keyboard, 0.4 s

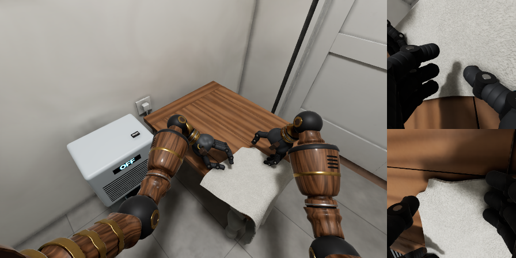R 277 617 484, -27 92 29, 63 40 -67, 70, tips 0 -45 145, 23 43 146, 0 43 147, -23 43 146. L 121 622 429, 77 53 -34, -63 69 -35, 25, tips 0 22 145, 23 -21 146, 0 -21 146, -23 -21 146. Head 3 46. Camera 1104, 0 72 70, 100 0 0

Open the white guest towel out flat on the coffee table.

R> a7 f9 w2 k10 q5 l10 z10 thumb 0 -2 0 index 0 5 0 middle 0 4 0 ring 0 4 0 L> z7
